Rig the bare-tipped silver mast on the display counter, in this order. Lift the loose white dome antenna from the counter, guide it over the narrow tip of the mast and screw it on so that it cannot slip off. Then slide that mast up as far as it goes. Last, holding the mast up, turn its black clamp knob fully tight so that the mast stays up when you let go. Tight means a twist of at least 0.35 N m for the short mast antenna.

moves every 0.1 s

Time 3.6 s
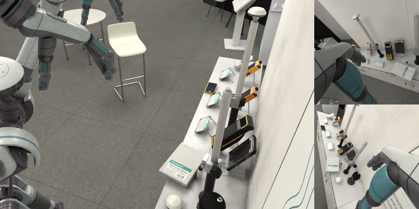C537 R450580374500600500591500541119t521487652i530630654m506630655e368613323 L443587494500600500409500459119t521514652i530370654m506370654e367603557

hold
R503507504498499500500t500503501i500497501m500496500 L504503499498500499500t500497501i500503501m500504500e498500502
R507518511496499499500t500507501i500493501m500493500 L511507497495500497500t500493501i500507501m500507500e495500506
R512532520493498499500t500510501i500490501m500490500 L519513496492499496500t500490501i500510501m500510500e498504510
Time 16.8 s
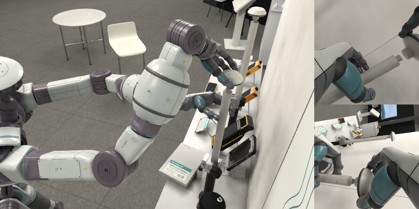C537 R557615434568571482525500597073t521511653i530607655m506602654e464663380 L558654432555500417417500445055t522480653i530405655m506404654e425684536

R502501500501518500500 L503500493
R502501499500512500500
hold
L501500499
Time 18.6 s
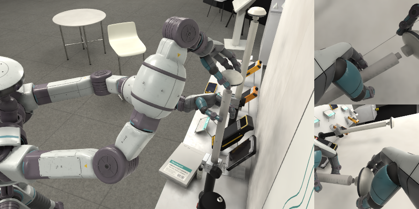C537 R557615434563571469544500590077t521510653i531610655m506604654e464662381 L559654430555500417417500445042t522474653i530413655m506412654e425684533

Rt500495500i500504500m500506500 Lt500496500i500506500m500505500
Rt500492500i500508500m500513500 Lt500496500i500506500m500505500
Rt500492500i499509500m500513500 Lt500496500i500506500m500505500
Rt500495500i499504500m500506500 Lt500496500i500506500m500505500
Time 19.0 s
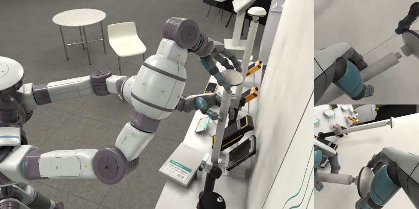C537 R557616433563571469544500590093t521503653i530617655m505615654e464662381 L559654430555500417417500445030t521470653i530420655m506418654e425684533

Ri499499500 L500500500t500495500i500506500m500505500
Ri500497500 Lt500495500i500506500m500505500
Lt500495500i500504500m500505500
Ri500499500 Lt500495500i500501499m500505500
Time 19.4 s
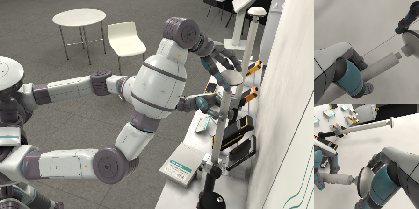C537 R558616433563571469544500590096t521500653i530616655m505616654e464662381 L560654430555500417417500445021t522465653i530425655m506423655e425684533

Lt500495500i500500499m500505500
Lt500495500m500505500
Lt500495500m500502500
Lt500495500m500500499
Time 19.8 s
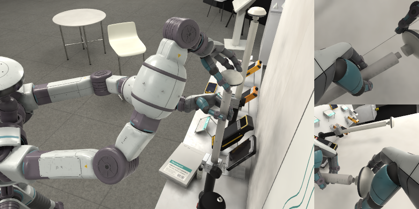C537 R558616433563571469544500590095t521500653i530616655m505616654e464662381 L560654430555501417417500445012t522459653i530424655m506428655e425684533

Lt500495500
Lt500496499i500503499m500504499
Lt501488496i500509497m500507498
Lt502480492i500515495m500510496
R499500497 Lt502479492i500515495
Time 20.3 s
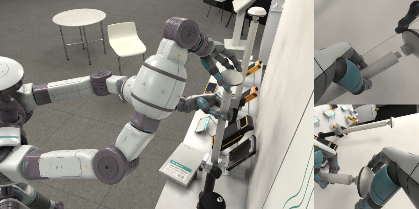C537 R558616433563571469544500590095t521500653i530616655m505616654e464662381 L560654430555500417417500445005t522454653i530426654m506430654e425684533

R496499491 Li499514495m501508496
R503499482 L500500503m501507497
R519499472
R526500460i499493501
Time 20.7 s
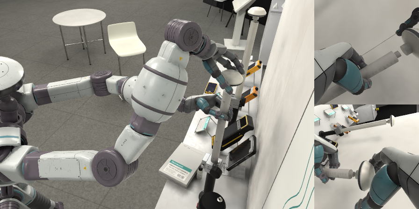C537 R560615427563571469544500590100t521500653i531625653m505616654e463662379 L560654429555500417417500445003t522453652i529427653m506432654e426684532

R518501449i499488502
R496500449i501485503 L499501503
R471500458i503485503e491514462
R455501481499498499500i503489502e491517462
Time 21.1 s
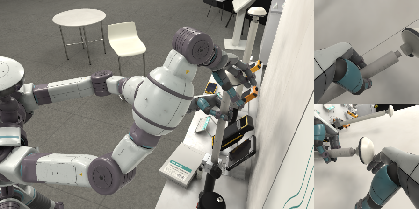C537 R561616409563572469545499589094t521500653i528613655m505616654e461664370 L560654429555501417417500445001t523452652i529428653m506433653e426684533

R451500505i502497500
R455499526i501503500
R460500537i501506499 L499500506
R472501545i501508499
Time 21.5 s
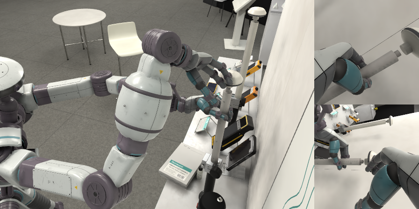C537 R544615413564570469545499589090t521500653i530610655m504612654e459668363 L560654429555501417417500445000t523451651i529428653m506433653e426684533

R490501552i500507499m502505500
R514501547i500502500m502508501
R536502532m501512502
R551505510m500520503 L500500504
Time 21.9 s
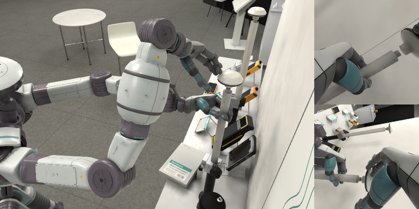C537 R543613431565570470543498590087t521500653i530616655m508600650e463665374 L559654429555500416416500445001t522451651i529426653m506432654e426685532

R560511488m499524504
R553509470i499498500m499509501
R536501457i498492501m499501500e496491494 Lt501482493i500512496
R514498451i499489502m499494500e493496480 L498499505i500510497m500503499
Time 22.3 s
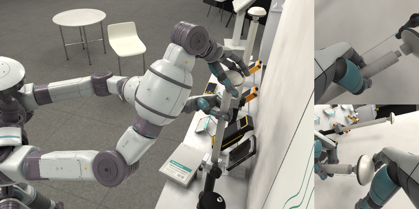C537 R563617426563572470543500590103t521501653i530624653m506624655e463662378 L560655429555500416416500445000t523452652i529429653m506434653e426684532

R494499448i501487503m500492500
R474500459i503485503m500494500 L498500505
R457502479i503488503
R452500505i503494501
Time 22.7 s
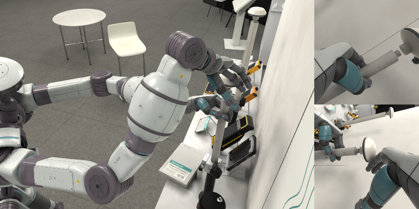C537 R559616408563571469545499589093t521500653i529611655m506616655e460666365 L560655429555501417417500445000t523451651i530428653m506434653e426685533

R454499526i501503500
R462499539i501506499
R470501546i500509499
R488502549i500509499m502505500
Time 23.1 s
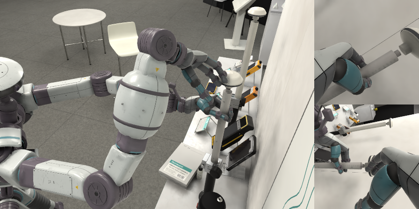C537 R541616416564570469545498589089t521500653i530609656m504610654e460669364 L560655429555501417417500445000t523451651i530427654m506434654e426685533

R513502548i500507499m502508500
R535503534i500501500m501512501e507489529 Li500514496
R550505512i500499500m499520502
R559510488i500498500m498525504 Lt501484494m500506497
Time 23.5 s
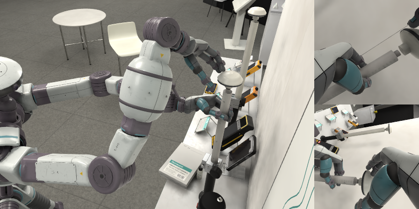C537 R547613432565570470543499590094t521500653i530617655m507613653e463664375 L559654429555500416416500445001t522450651i530425655m506432654e426685531

R557513471m498514501 L501500505
R538504459i499491502m499501501
R517498450i500488502m500495501 Li499510496m500502498
R496499450i501485503m500492501
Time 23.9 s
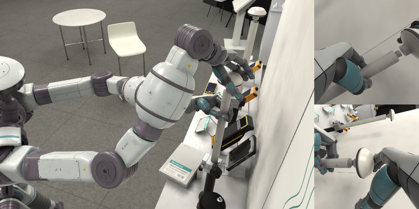C537 R566617419563571470544499590103t521500653i526626652m506621655e463662376 L560655429555500417417500445000t523452652i530429654m506435653e426685532

R473500457i503483503m500494500 Lt501480492
R457502478i503488502e491517463
R451501504i503494501 L498499506
R454499525i501503500 Lt501483494i499512496
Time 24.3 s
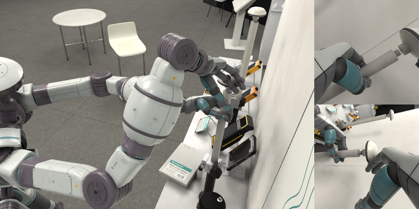C537 R551617408564571469544499590091t521500653i529608655m506615655e459668363 L560655428555501417417500445000t523450651i530427654m506434653e426685533

R458500537i501507499
R470501544i500509499 L499500507
R488502551m502506500
R512502548i500502500m502509500
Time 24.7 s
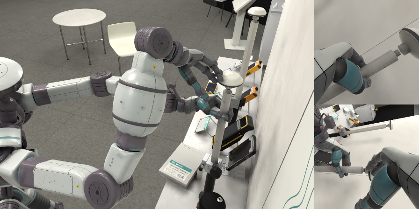C537 R539616420564570469544498590091t521500653i530615655m505608654e461669366 L560654428555501417417500445000t522450651i529427654m506433653e426685533

R535503535m501513501
R551505513m500519502e505489523 L500500506
R561510492m499528504
R557512472m499513501
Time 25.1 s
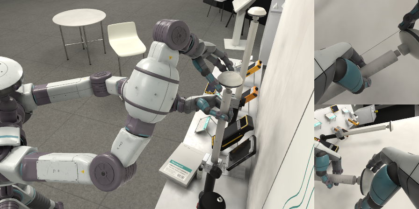C537 R554617431564571470543499590100t521501653i531621654m507620654e463665376 L560654428555500416416500445000t522450651i529426654m506433653e426685532

R539502458i499493501m499505500
R516498451i499490502m499494501 Le499498504
R495499448i500486502m499491500
R474499457i502484503m500492500
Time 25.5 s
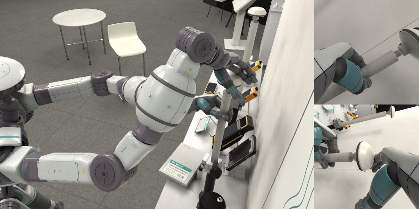C537 R566617417563572469545499589102t521500653i526624652m506622655e462663373 L560654429555500416416500445000t522451652i529428653m506434653e426684532

R456501476i505486503m500496500 L498500506
R451501502e493514473
R454500525i501503500e496507486 L499500507
R461499539i500506499
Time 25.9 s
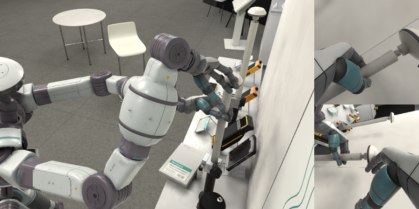C537 R547617411564570469544499590090t521500653i530607656m505614655e459669361 L560654428555501417417500445000t522450651i529427653m506434653e426684533

R468501546i500508499
R487502549499497501500i500508499m502507500
R513502546499494502500m502509500
R536503531499491502500i500501500m501512501
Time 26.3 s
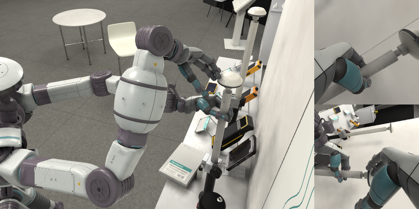C537 R540616427565570472541499591088t521500653i530616655m507600652e462668368 L560654428555500416416500445000t522450651i529426654m506433653e426684532

R551505512499489501500i500499500m500520502
R561511492499489501500m499523503
R560510479499489502500m499511501 L500500506
R546502468500490500500i499493501m499506501
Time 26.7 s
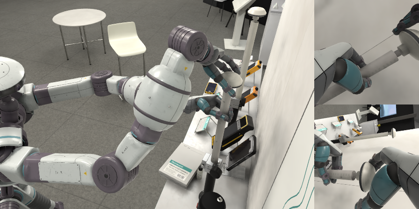C537 R562618428568571483525500597102t521501653i530624653m507622654e464665377 L560654429555500416416500445000t522450652i529428653m506434653e426684533

R533499459500490499500i499489502m499496501
R514500453499490499500i500486503m499491500 L499500506
R490501452499490499500i502485503m500491500e492502472
R467502465499488498500i503488502
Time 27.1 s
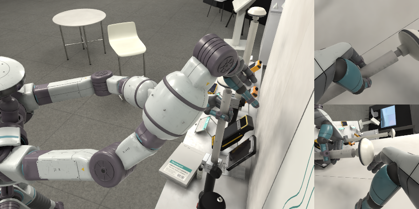C537 R570617415569572491514499599097t521500653i525617654m506618655e461660374 L560654429555500416416500445000t522451652i529428653m506434653e426684532

R453502486499486498500i504494501
R451501510498485499500i504500500 L499500507
R455500525498486500500i503504500
R470501537498486501500i501506500
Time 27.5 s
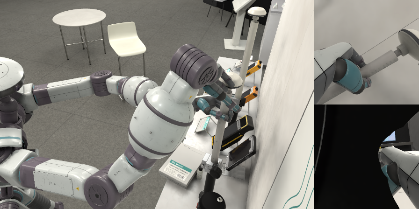C537 R552618410572570503497499600088t521500653i530608655m504609655e460670363 L560654428555501417417500445000t522450651i529427653m506434653e426684533

R492502545499487502500i499506499m502511500
R518503546499489502500m501513500
R540504540499491501500m500520502
R544508535498495501500i500501500m498524503
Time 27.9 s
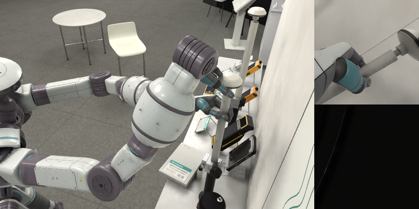C537 R550615425570569518477498597092t521501653i530615654m508610652e463665374 L559654428555501417417500445000t522448651i529424654m506432654e426684532

R531513530497499502500m497516502 L501500507
R508505518m499501501
R495495506m499495501
R494495501m500492501
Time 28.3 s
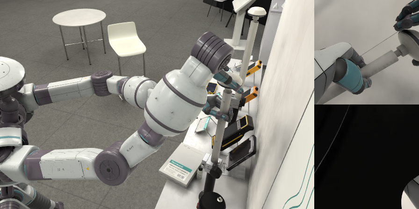C537 R558618433568571518476499597098t521500653i530616655m506621654e464662381 L560654429555501417417500445000t522450651i529428653m506434653e426684533

hold
L499500507
hold
hold
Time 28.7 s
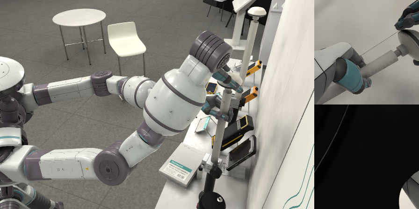C537 R558618433569571517476500597095t521500653i530615655m506616655e464662381 L560654428555501416416500445000t522450651i529427653m506434653e426684533

R498499503
hold
hold
hold
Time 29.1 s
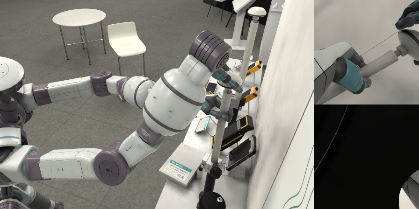C537 R557618434569571517476500597095t521500653i530615655m506616655e464662381 L560654428555501416416500445000t522450651i529427653m506434653e426684533

hold
R499500503500508500500e499504492
R499500504500515500500
R498500505500519500500
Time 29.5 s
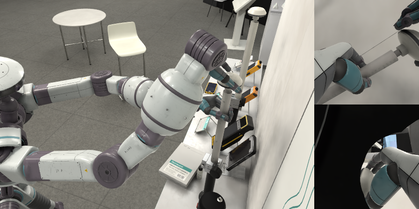C537 R558618434570571510487500599095t521500653i530615655m506616655e464664379 L560654428555501417417500445000t522450651i529427654m506434653e426684533

R498499506500519500500
R499499505500519500500
R499499505500519500500
R500500505500519500500
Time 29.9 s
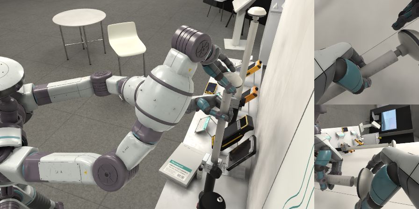C537 R557618434570571490515499599095t521500653i530615655m506616655e464665377 L560654428555501416416500445000t522450651i529427654m506434653e426684533

R499499505500519499500
R499499505500519499500
R499499504499517500500
R500499499499506500500
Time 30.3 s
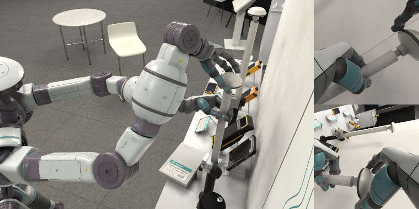C537 R557618434564571472540499591095t521500653i530615655m506616655e464664379 L560654428555501417417500445000t522450651i529427654m506434653e426684533

R501500493500495500500
R502501487500489500500 Lt501482492i500512496m500503499
R504501486500488500500 L499500506
R517500482500488500500
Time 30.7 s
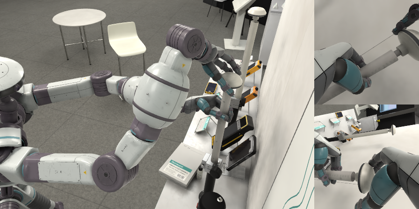C537 R558618430567571478532500595097t521500653i530619654m506616655e464665376 L560654428555501417417500445000t522450651i529427654m506433653e426684533

R531500474500488500500i499493501 L499500507
R532501462500489500500i499489502
R520501454500490500500i500487502 Lt501483493i500511497
R495501455500491499500i502486503e493499475
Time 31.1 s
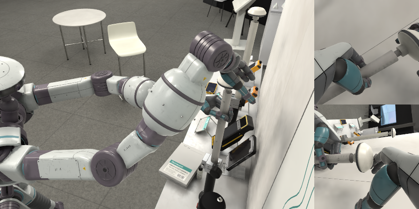C537 R571618418569572490516499599098t521500653i526621653m506616655e462660378 L560654429555501416416500445000t522450651i529428653m506434653e426684532

R471502462499489499500i503487503e493514465
R456502482498487499500i503492502e495522468
R452501505498485499500i503499500e497522477
R455499524499486500500i502504499e498515486
